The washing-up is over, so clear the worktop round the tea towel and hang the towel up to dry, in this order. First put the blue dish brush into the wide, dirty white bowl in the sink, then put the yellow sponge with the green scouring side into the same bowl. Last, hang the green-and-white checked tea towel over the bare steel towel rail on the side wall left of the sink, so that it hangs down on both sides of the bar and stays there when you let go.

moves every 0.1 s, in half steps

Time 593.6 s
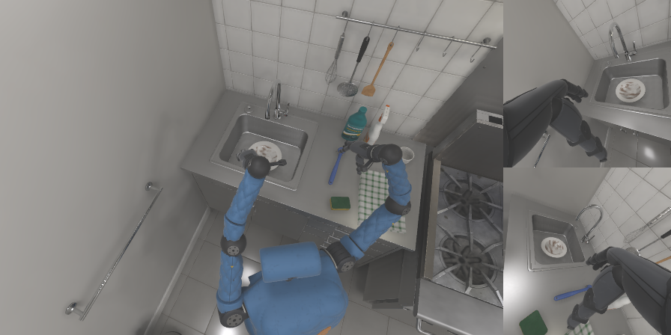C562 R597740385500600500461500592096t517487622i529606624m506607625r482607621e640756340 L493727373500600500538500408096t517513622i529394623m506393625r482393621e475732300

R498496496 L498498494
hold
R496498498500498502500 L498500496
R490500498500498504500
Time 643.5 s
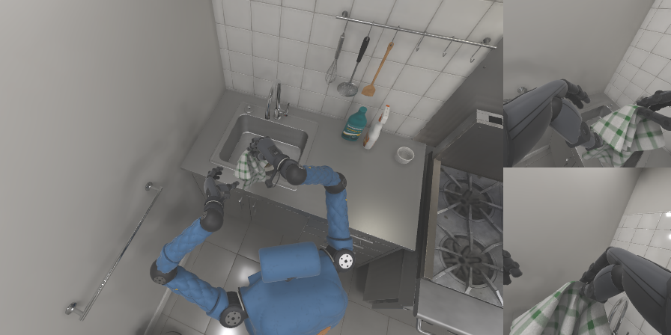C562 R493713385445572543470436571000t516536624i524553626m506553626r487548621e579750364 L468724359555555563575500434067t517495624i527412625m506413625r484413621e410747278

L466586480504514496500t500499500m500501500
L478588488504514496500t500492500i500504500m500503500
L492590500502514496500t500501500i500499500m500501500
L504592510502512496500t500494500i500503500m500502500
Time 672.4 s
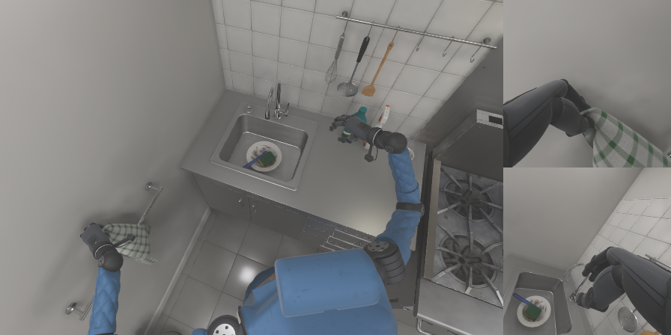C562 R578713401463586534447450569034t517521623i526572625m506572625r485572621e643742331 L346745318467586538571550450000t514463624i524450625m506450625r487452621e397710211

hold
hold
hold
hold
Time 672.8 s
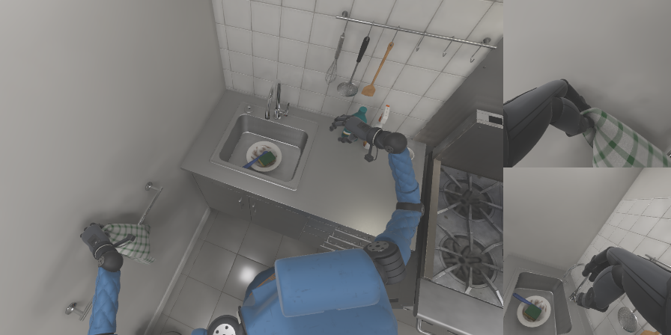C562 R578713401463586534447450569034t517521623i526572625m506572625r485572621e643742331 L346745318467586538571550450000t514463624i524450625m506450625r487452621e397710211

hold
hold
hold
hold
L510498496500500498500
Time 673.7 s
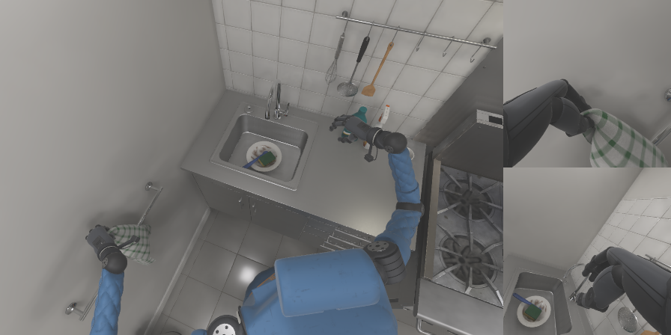C562 R578713401463586534447450569034t517521623i526572625m506572625r485572621e643742331 L353746315471589535573544448000t514463624i524450625m506450625r487452621e398709208

L576510469488502484500
L580514467486502484500
L580518467484502484500
L576528469484502484500
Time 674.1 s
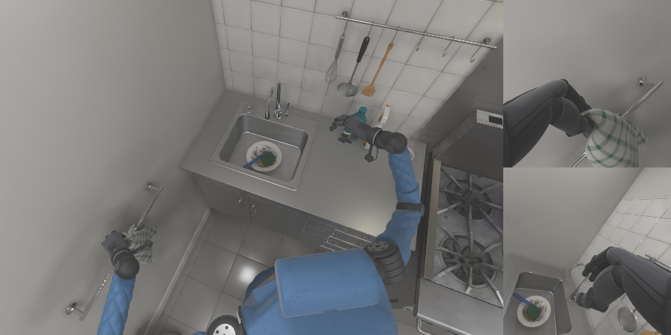C562 R578713401463586534447450569034t517521623i526572625m506572625r485572621e643742331 L370750308482595526577530443000t514463624i524450625m506450625r487452621e400708203

L572538471486500482500
L564550473486500484500
L558558478486500484500
L550566482486500486500
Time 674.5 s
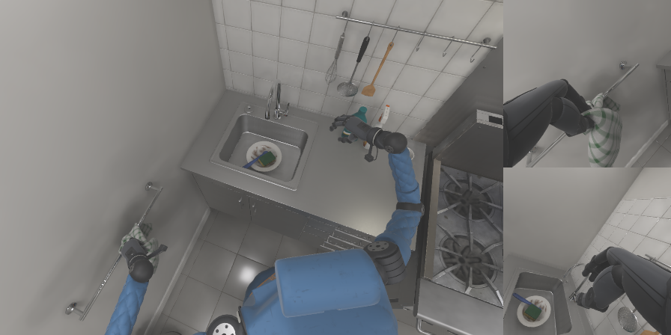C562 R578713401463586534447450569034t517521623i526572625m506572625r485572621e643742331 L384761302493599515579515441000t514463624i524450625m506449625r487452621e400708202

L542572484488500488500
L532578486490500488500
L524580490490500490500
L516582492490500492500
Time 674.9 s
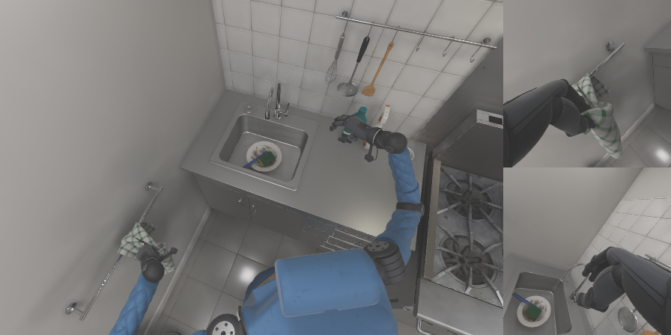C562 R578713401463586534447450569034t517521623i526572625m506572625r485572621e643742331 L391778300502600507580503440000t514463624i524450625m506449625r487452621e399710206

L508580496490502492500
L498578500492500492500
L492578502492500494500
L484574506492500496500
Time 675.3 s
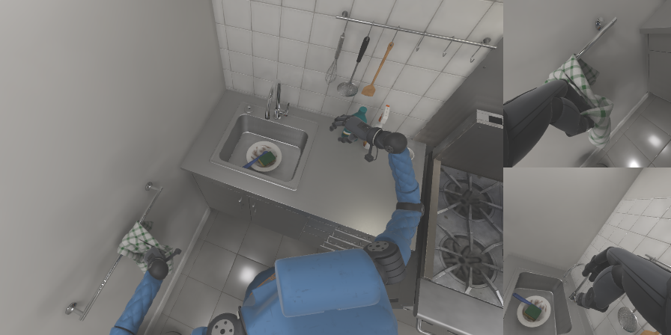C562 R578713401463586534447450569034t517521623i526572625m506572625r485572621e643742331 L391796299507600499580494440000t514463623i524450625m506449625r487452621e397715213

L478570508494502496500e494522542
L472568510494502496500
L468564512496500498500
L470564510496500498500
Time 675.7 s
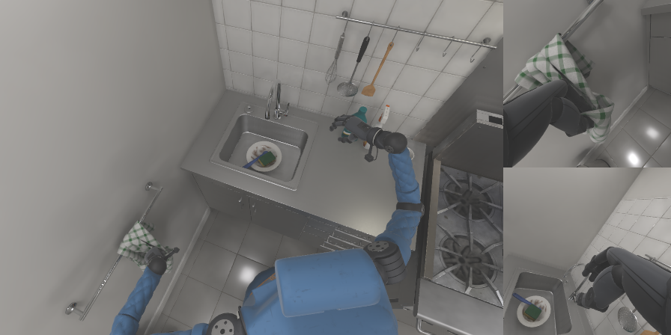C562 R578713401463586534447450569034t517521623i526572625m506572625r485572621e643742331 L386812302510599494579489440000t514463623i524450625m506449625r487452621e396721222

L470562512496500498500
L472558510494500498500
L476550508
L482534506498500500500
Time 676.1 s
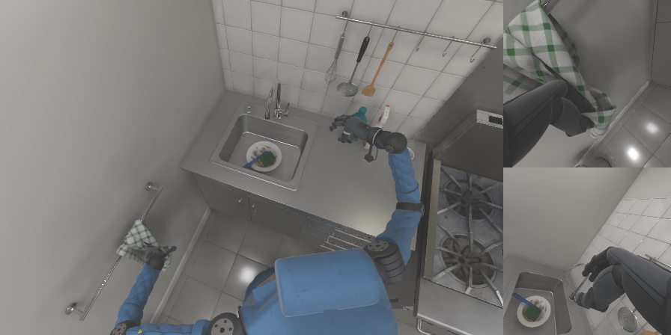C562 R578713401463586534447450569034t517521623i526572625m506572625r485572621e643742331 L379825305512599491579485440000t514463623i524450625m506449625r487452621e397727230

L490520502
L496506500
hold
hold
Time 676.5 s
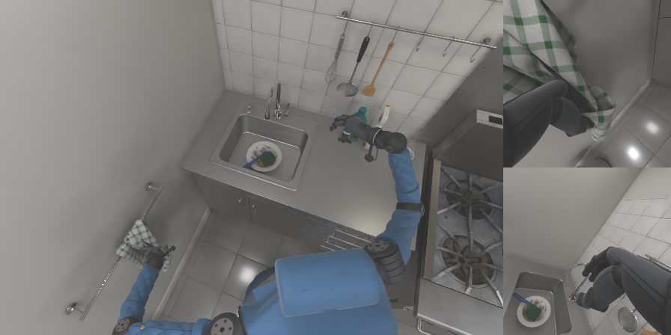C562 R578713401463586534447450569034t517521623i526572625m506572625r485572621e643742331 L378828305512599490579485440000t514463623i524450625m506449625r487452621e398729232

hold
hold
hold
hold
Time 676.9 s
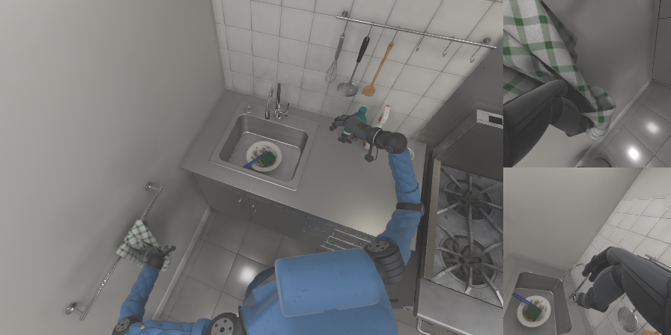C562 R578713401463586534447450569034t517521623i526572625m506572625r485572621e643742331 L378828305512599490579485440000t514463623i524450625m506449625r487452621e398729232

hold
hold
hold
hold
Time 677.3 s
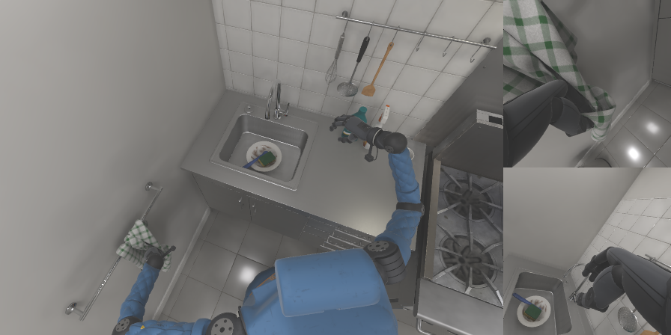C562 R578713401463586534447450569034t517521623i526572625m506572625r485572621e643742331 L378828305512599490579485440000t514463623i524450625m506449625r487452621e398729232

hold
hold
hold
hold
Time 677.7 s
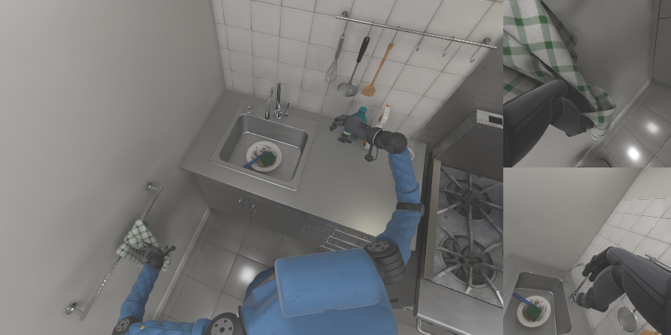C562 R578713401463586534447450569034t517521623i526572625m506572625r485572621e643742331 L378828305512599490579485440000t514463623i524450625m506449625r487452621e398729232

hold
hold
hold
hold
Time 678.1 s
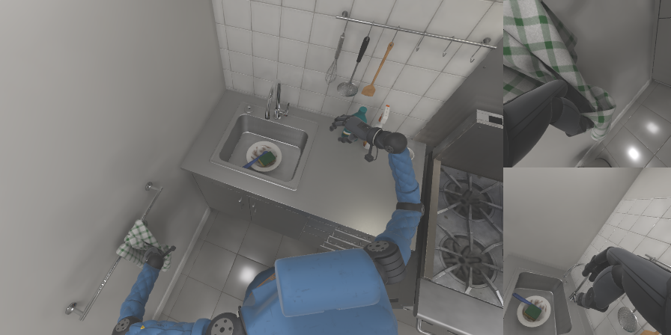C562 R578713401463586534447450569034t517521623i526572625m506572625r485572621e643742331 L378828305512599490579485440000t514463623i524450625m506449625r487452621e398729232

hold
hold
hold
hold
hold
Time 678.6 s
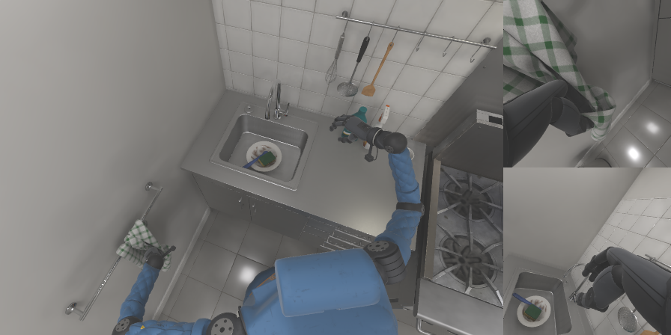C562 R578713401463586534447450569034t517521623i526572625m506572625r485572621e643742331 L378828305512599490579485440000t514463623i524450625m506449625r487452621e398729232

L500492498
L500484498502500504500
L502472498504500506500
L502464498506500508500
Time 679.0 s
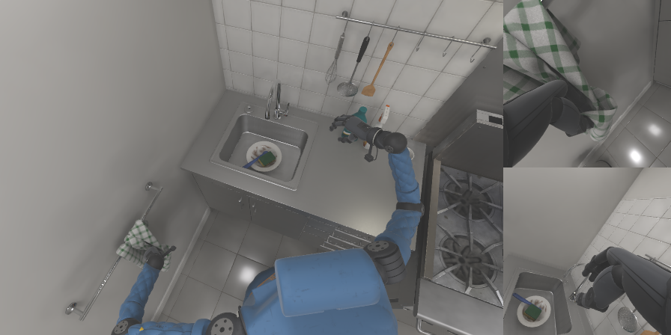C562 R578713401463586534447450569034t517521623i526572625m506572625r485572621e643742331 L378825305509599492579487440000t514463623i524450625m506449625r487452621e397728231

L500460498508500508500
L500464498508500508500
L500472498506500506500
L502480498504500504500
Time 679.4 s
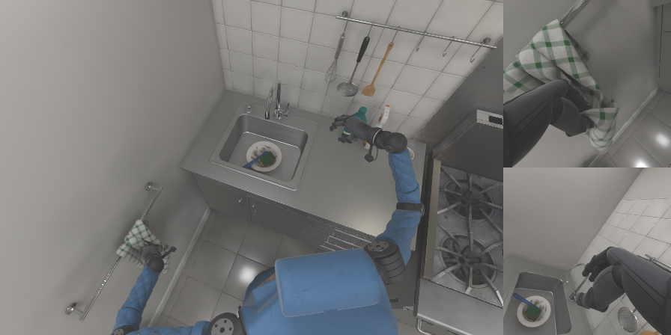C562 R578713401463586534447450569034t517521623i526572625m506572625r485572621e643742331 L377818305504600497580495440000t514463623i524450625m506449625r487452621e397725226

L502488498
hold
hold
hold
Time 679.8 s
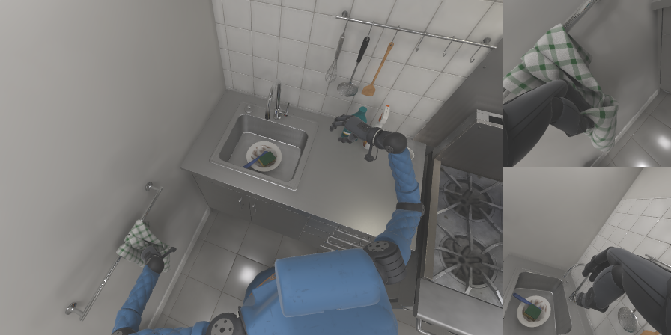C562 R578713401463586534447450569034t517521623i526572625m506572625r485572621e643742331 L377817305503600498579496439000t514463623i524450625m506449625r487452621e397724225

hold
hold
hold
hold
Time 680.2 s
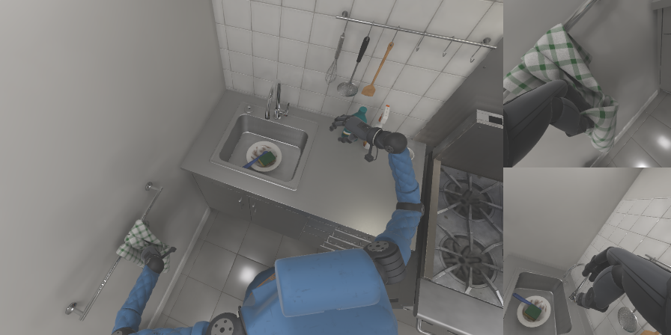C562 R578713401463586534447450569034t517521623i526572625m506572625r485572621e643742331 L377817305503600498579496439000t514463623i524450625m506449625r487452621e397724225

hold
hold
hold
hold
L500510500
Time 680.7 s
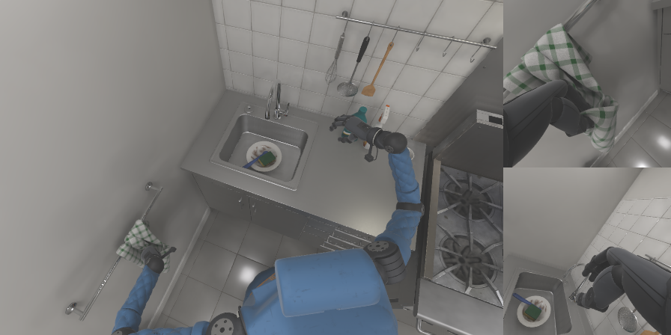C562 R578713401463586534447450569034t517521623i526572625m506572625r485572621e643742331 L377817305503600498579496439000t514463623i524450625m506449625r487452621e397724225

L496524500
L494536500
L494542500
L494540500e504518526
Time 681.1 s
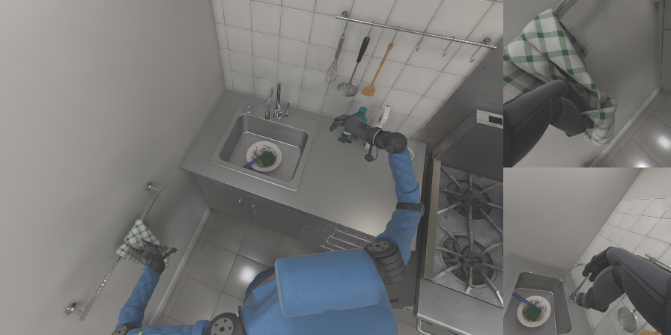C562 R578713401463586534447450569034t517521623i526572625m506572625r485572621e643742331 L376824306503600498579496439000t514463623i524450625m506449625r487452621e397728229

L496530500t507468485
L498512500t505479491i499509495m500502497r499493501
L500502498t503502499i501490501m500485501r499483501
Lt503518500i502475500m500473501r498474501
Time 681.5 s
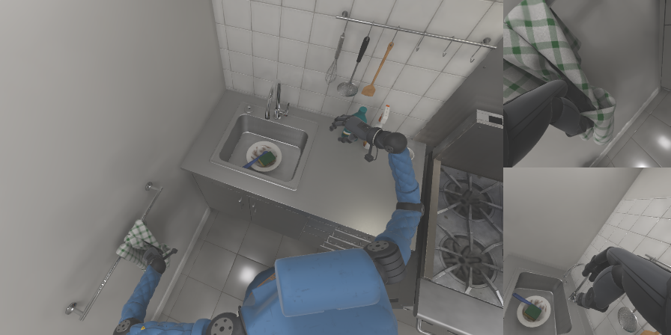C562 R578713401463586534447450569034t517521623i526572625m506572625r485572621e643742331 L375829306503600498579496439000t514462623i524448625m506446625r487446622e398730231

Lt503524501i502476500m500477500r498480500
Lt501521501i502482499r499490499
Lt500509500i501492499r499493499
hold
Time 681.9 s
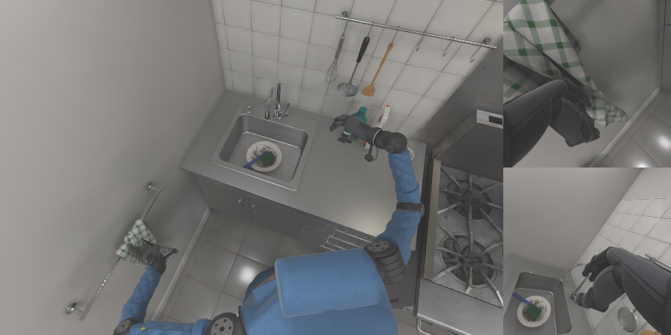C562 R578713401463586534447450569034t517521623i526572625m506572625r485572621e643742331 L375829306503600498579496439044t517484624i526424624m506423625r485427621e398730231

Li500499500
Lt500499500
hold
hold
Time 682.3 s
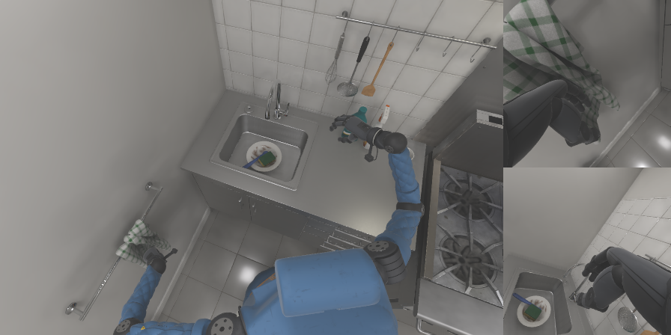C562 R578713401463586534447450569034t517521623i526572625m506572625r485572621e643742331 L375829306503600498579496439044t517484623i526423624m506423625r485422621e398730231

hold
hold
hold
hold
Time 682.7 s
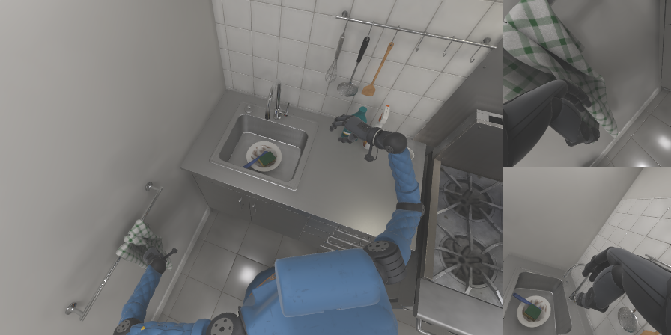C562 R578713401463586534447450569034t517521623i526572625m506572625r485572621e643742331 L375829306503600498579496439044t517483623i526423624m506423625r485422621e398730231

hold
hold
hold
hold
